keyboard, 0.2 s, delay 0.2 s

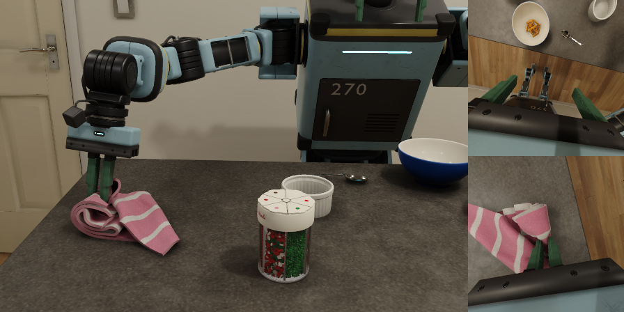R -232 344 735, -14 96 -24, -99 -11 14, 10. L 318 67 1008, 0 100 0, -100 0 5, 110. Camera 1291, 0 35 94, 100 0 0

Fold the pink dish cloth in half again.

R> d4 r1 w13 i1 l1 x5
